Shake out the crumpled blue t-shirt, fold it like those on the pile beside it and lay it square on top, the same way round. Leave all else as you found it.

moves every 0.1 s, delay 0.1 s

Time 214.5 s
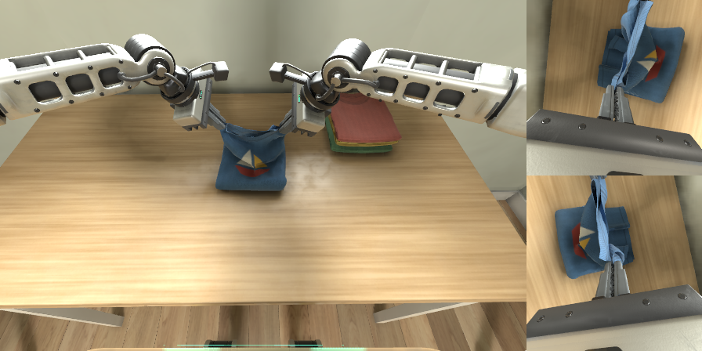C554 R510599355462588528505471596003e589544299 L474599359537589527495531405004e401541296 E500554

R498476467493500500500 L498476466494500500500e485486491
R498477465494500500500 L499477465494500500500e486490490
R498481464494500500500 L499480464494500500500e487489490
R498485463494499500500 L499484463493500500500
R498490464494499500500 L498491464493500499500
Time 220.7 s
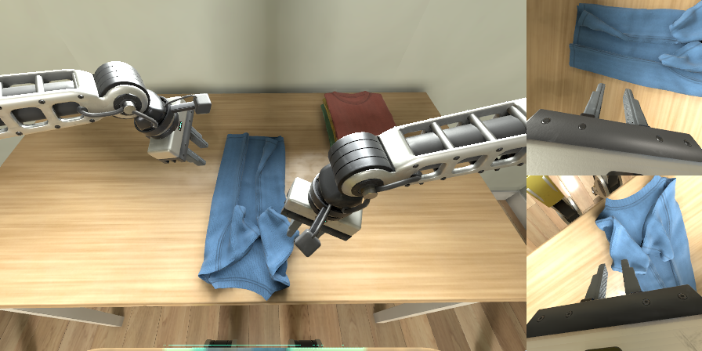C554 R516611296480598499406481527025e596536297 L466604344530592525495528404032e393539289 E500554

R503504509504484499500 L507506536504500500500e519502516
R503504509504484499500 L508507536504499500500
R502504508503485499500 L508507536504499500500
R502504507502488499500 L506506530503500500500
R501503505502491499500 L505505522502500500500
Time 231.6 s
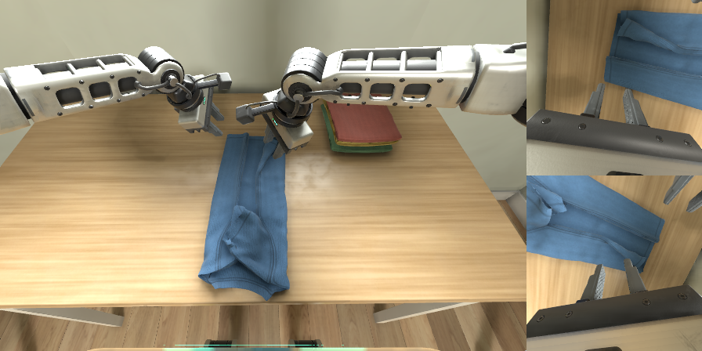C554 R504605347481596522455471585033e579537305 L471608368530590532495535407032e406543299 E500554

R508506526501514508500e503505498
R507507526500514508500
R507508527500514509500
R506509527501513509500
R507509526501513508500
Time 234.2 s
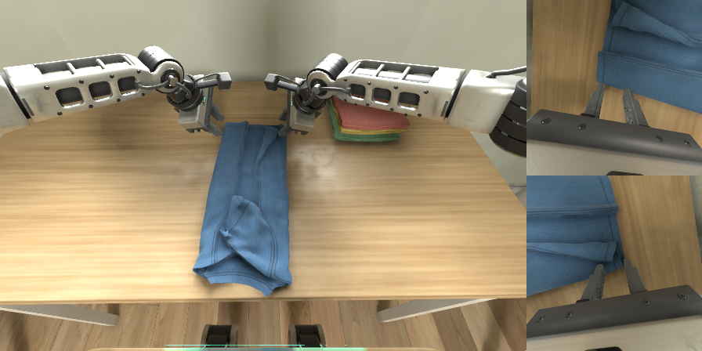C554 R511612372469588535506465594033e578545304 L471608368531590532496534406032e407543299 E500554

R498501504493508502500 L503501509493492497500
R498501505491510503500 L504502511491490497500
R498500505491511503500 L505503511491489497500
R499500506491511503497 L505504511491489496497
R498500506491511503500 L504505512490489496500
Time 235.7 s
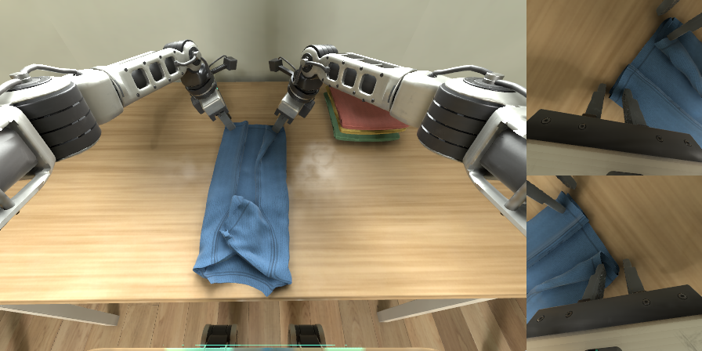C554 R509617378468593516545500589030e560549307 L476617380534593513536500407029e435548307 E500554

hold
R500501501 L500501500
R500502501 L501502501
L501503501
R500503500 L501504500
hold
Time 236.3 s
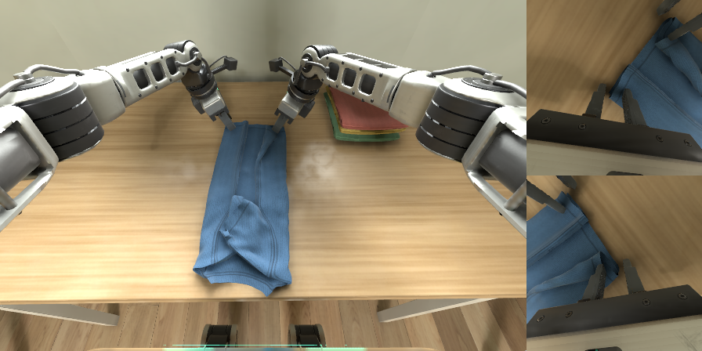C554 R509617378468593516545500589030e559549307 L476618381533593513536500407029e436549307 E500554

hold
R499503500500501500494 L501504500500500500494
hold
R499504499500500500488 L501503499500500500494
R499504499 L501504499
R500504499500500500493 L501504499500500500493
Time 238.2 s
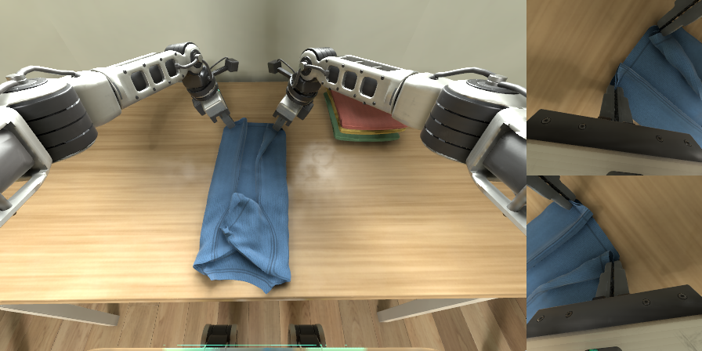C554 R508617377467593517545500589003e562549307 L476617379534593513535500406002e432548307 E500554

R502477484499494499500 L497477485500506500500
R502477485499494499500 L498478485499507500500
R501487491 L499487491
R500496497
hold
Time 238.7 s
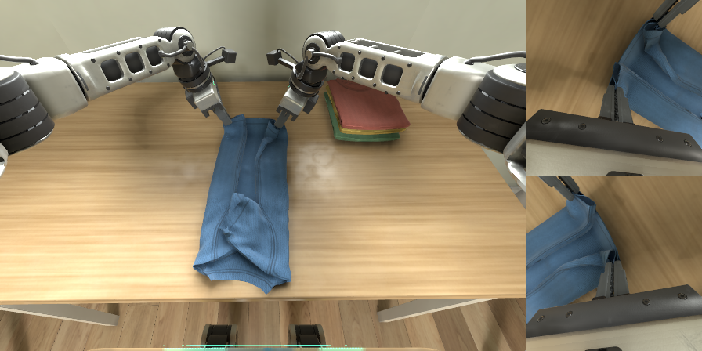C554 R509608370468594513538500593003e570544307 L476608373534594509526499404002e422544305 E500554

hold
hold
R499494496500499500500 L499494496500501500500
R499486491500498500500 L498486491500503500500
R500477485500497500500 L498477486500504500500
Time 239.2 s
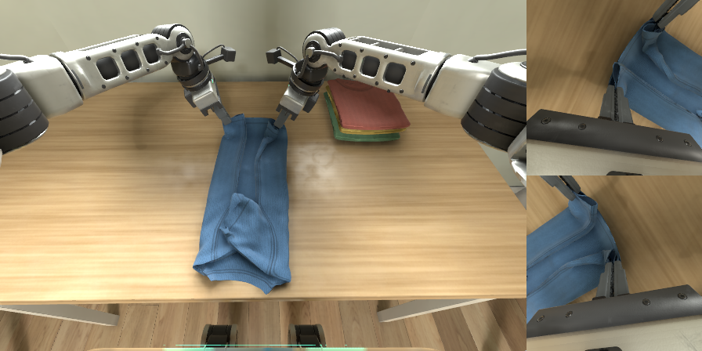C554 R508605368468594512536500593003e572543306 L475605371535593508525499403002e420543305 E500554

R499473481500496500500 L498473481500504500500
R499473478500496500500 L497472478500505501500
R499474476500496500500 L497474476500505501500
R499476475499496500500 L498477476500505500500
R498478474499496500500 L499479475500505500500
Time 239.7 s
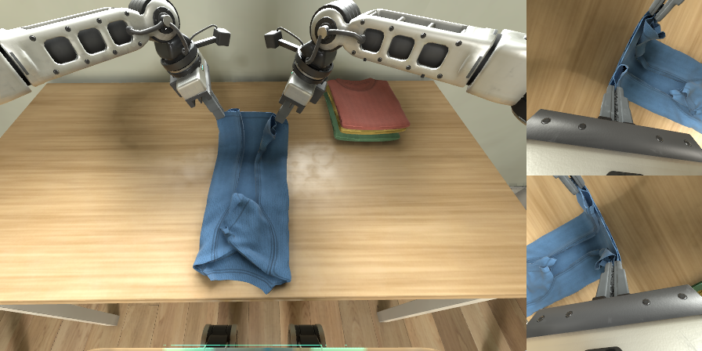C554 R508591356467594511530500596002e582536304 L474591359534594506516501401002e408536301 E500554

R498480472500495500500 L499480473499506500500
R499481471500495500500 L498480471499506500500
R499482469499495500500 L499481470500505500500
R499483468499495500500 L499483468500505500500
R499486467499495500500 L499486467499506500500
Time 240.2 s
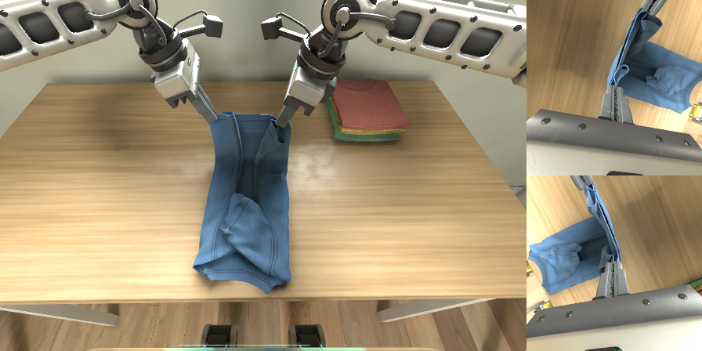C554 R507580339466594507521500598002e590532301 L473580342535594503506501400002e398532295 E500554

R498490466500495500500 L499490467499506500500
R498495466499495500500 L499495467499506500500
R499499465498495500500 L499499466498506500500
R499502464498495500500e507498495 L499502465498507500500e490498491
R498505464498495500500 L498504464498507500500e489499489
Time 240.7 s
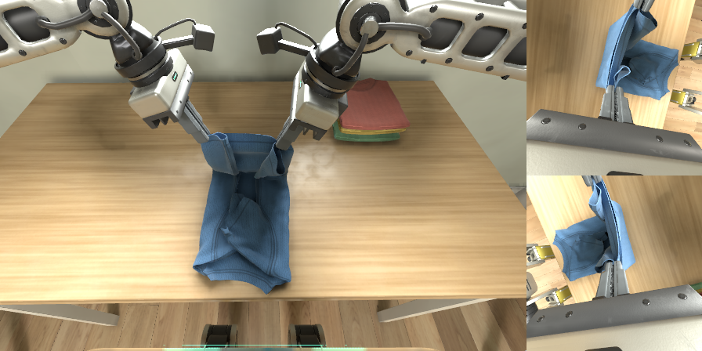C554 R506578320465594503512501599002e595530298 L472578324534594497495499400002e391531289 E500554

R498506464497495500500 L498506464498507500500e491502490
R498508465497494500500 L499508465497507500500e492503491
R499510467498495500500 L499510467497506500500e492503491
R499511469498495500500 L498511469498505501500
R499515470497496500500 L498516471498505501500
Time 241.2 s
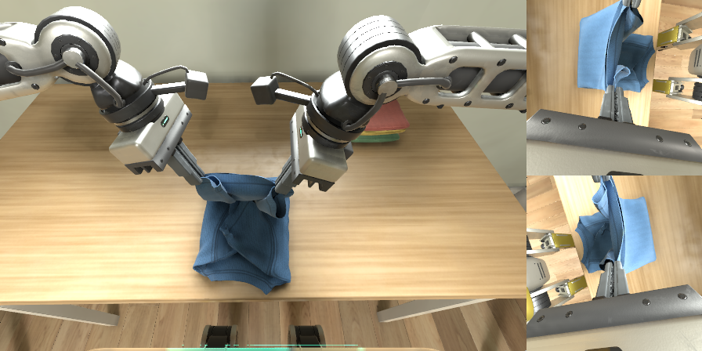C554 R505583301466594496502505600002e596533297 L472583305533594490483495402002e386533284 E500554

R499520472497496500500 L499520473497505500500
R499524474498496501500 L499524474497505500500
R499526476498496501500 L498526476498505500500
R499523481498497500500 L499523481498503500500
R499517486 L499517487499502500500
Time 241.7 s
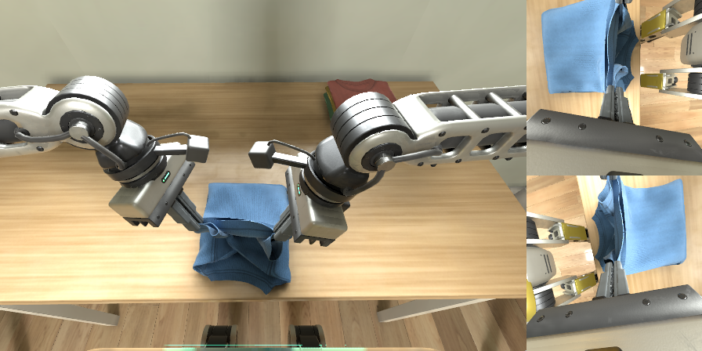C554 R505596287465593490495509599002e596541296 L471596291532593483475491404002e384539281 E500554

R500509493 L499509493
hold
R500500500
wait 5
R500503497499499500500 L500504497499501501500
R500508493 L500508493
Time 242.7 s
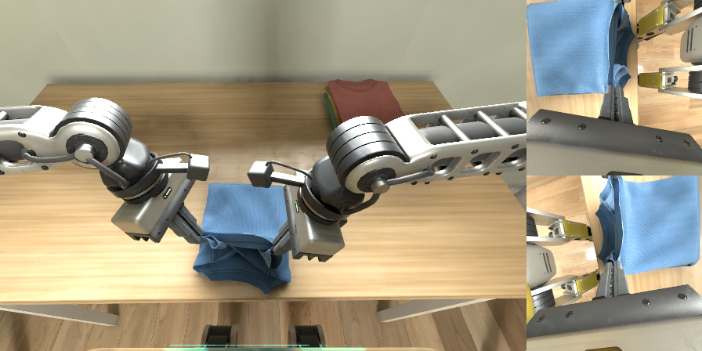C554 R505598285466593489495510599002e596543296 L471598290532593483474491404002e384540280 E500554

R501513489 L500512490499501501500
R501516486499500500500 L500515488
R500517487 L500517488500502500500
R500518489501500499500 L500519489501502500500
R500519491503501500500 L500520490503500499500
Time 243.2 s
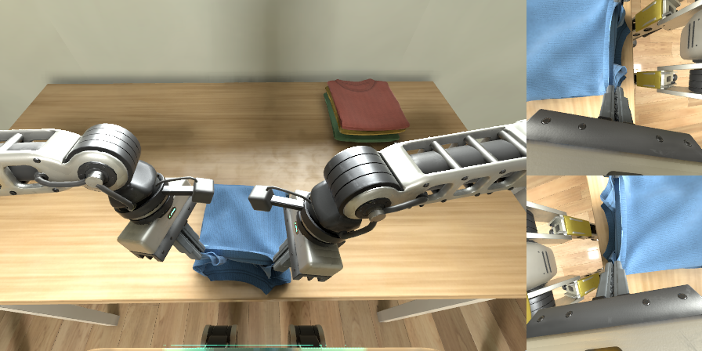C554 R505606279466593488494511599002e595549294 L471606284530594481471489405002e385544279 E500554

R500520492504501500500e498513497 L500519492504499499500
R501516494504501500500e498509498 L499515495504499499500e498504496
R500511497504501500500 L500511497504499499500
R500506499503501500500 L500506499
hold
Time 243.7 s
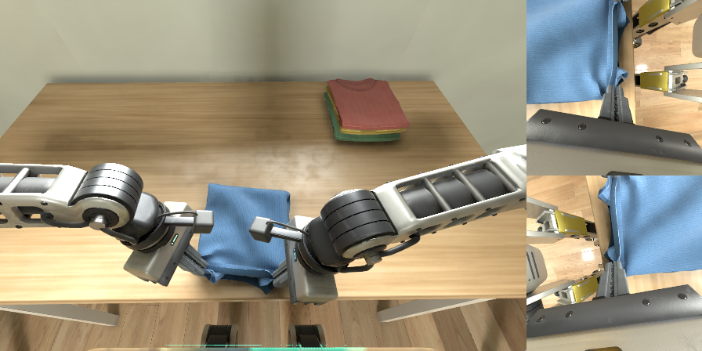C554 R505614276466594495496504600002e594553293 L471614281531594487473496404002e384546277 E500554

hold
hold
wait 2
R500499499500500500510 L500499499500500500510
R500498498500500500520 L500498498500500499519
R500497498 L500497498
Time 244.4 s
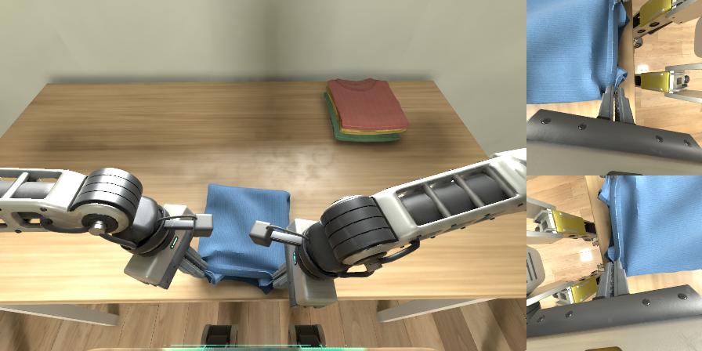C554 R505614276466594496497503600002e594554293 L471614280532594487473496404019e384547276 E500554

R500497498 L500497498
R500499498499501500500 L500498499
hold
R500500500500500500500
hold
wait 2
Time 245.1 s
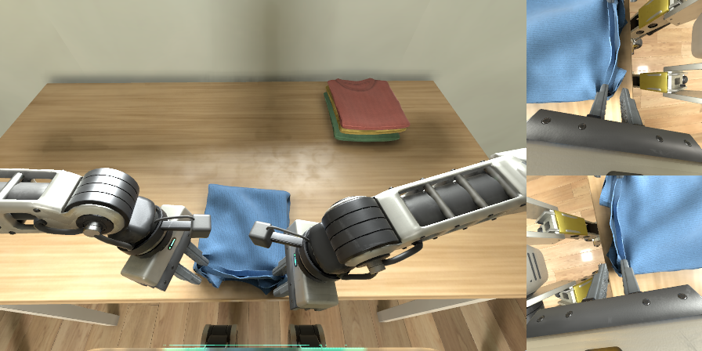C554 R505613275466594496497504600022e594554293 L471613279532594488473497404021e383546276 E500554

R500498500 L500498500
R500491500e500490501 L500491500e500491500
R500483500e500482501 L500483500e500483500
R500479500e500480500 L500479500e500480500
R500481500e500481500 L500481500e500481500
R500487500e500485499 L500487500e501485500
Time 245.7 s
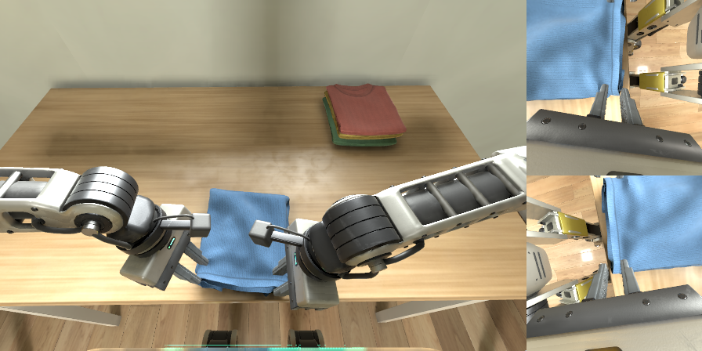C554 R505612275466594496497504600022e594552293 L471612279532594488473497404021e383545276 E500554

R500495500
hold
hold
hold
L500499500
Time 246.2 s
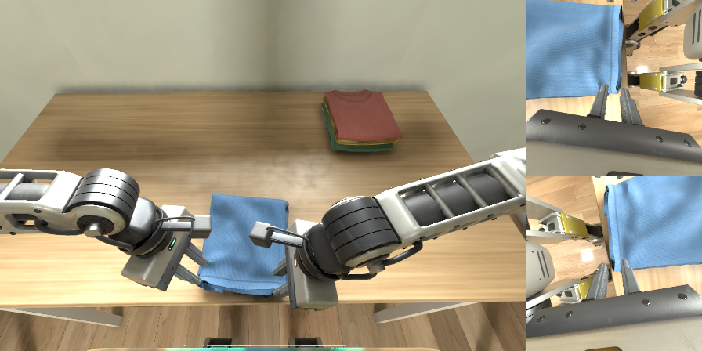C554 R505613275466594495497504600022e594554293 L471613279532594487473497404021e383546276 E500554

R500501500501500499504 L500501500501500500508
R500505501504501499500 L500505499504499500500
R500511501507502499509 L500510498506498500516
R500516501510502498500 L500515498510498500500
R500519501513503498500 L500519498512497500500
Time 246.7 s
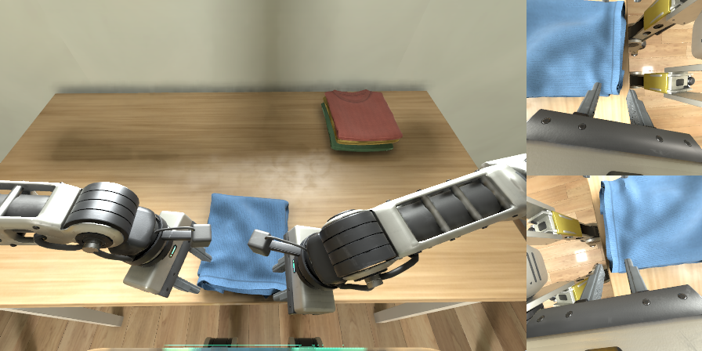C554 R505617275468595506499494600035e592558292 L471617279532595497475506403044e383549274 E500554

R499520501514504499500 L500520499512496498500
R499518500512504500500e489515497 L500518499511497497500
R498514499509503500500e479494516 L500514500509497498500
R500510500506502500500e475481525 L500510501506498498500
R502505501503501500500e485485516 L499505501503499499500
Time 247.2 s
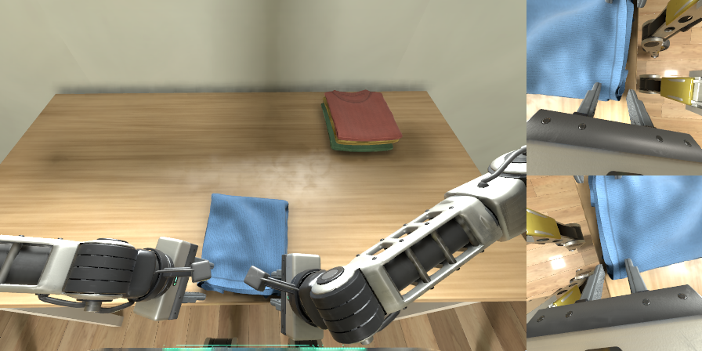C554 R504626275469592525505475597035e585563293 L471626279535592515481523405044e382555268 E500554

Re496494505
hold
hold
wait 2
R500501500 L501501500
L501502500
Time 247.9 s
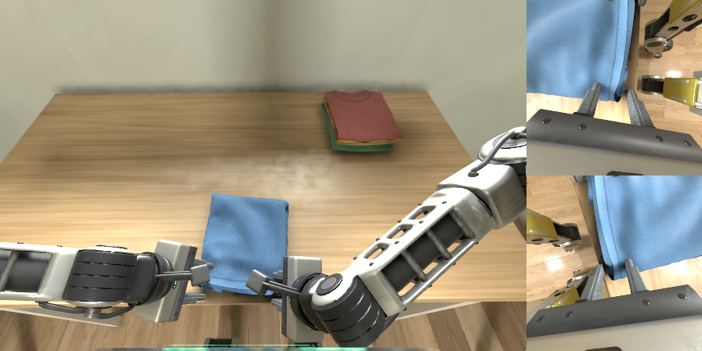C554 R505627275470591527505474596035e581559297 L471627279536592517481525405044e382556267 E500554

R499501500 L501502500
R499501500 L501502500
R499502501 L501503501
R500502501500500500495 L501503501500500500493
R500502502 L501503503
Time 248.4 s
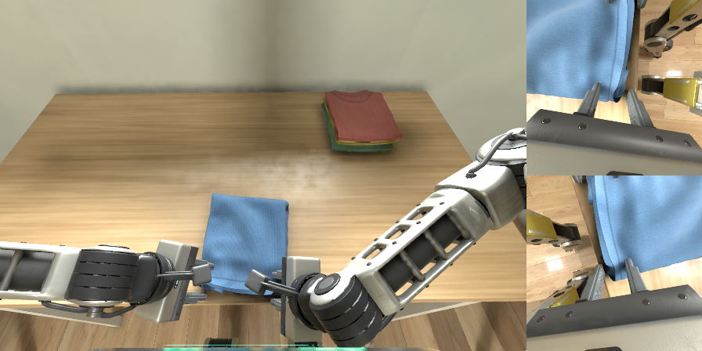C554 R505627276470591527505474596035e581559297 L471627279535592517481524405042e382556267 E500554

R500503504500500500492 L502502505500500499493
R500502504 L502502506501500499500
R500502506501500500494 L501501505501500499490
R501501507 L501502506501500500490
R501501504500500500492 L501501504500500500494
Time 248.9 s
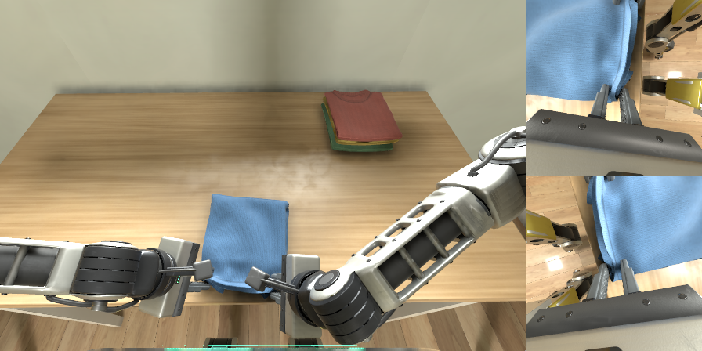C554 R505627277469591527505474596022e582559297 L471628281536592517481525405020e382556268 E500554

L501501504
R500501502500500500494 L501501503500500500494
R500501503
L500502502
R500502502
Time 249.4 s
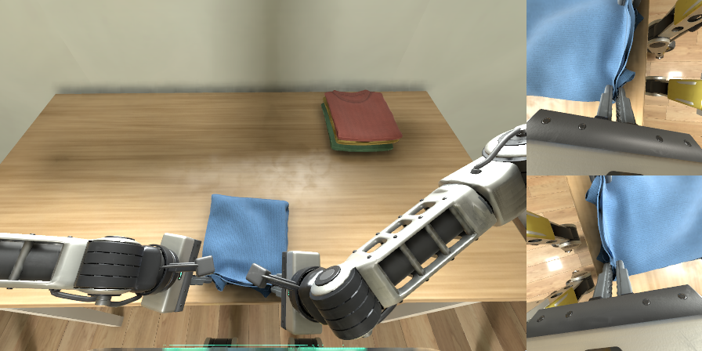C554 R505627278469591526505474596009e582558298 L472628282536592517481525405008e383556269 E500554

R500502503 L500502502
hold
L500502501
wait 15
R500500500 L500500500
hold
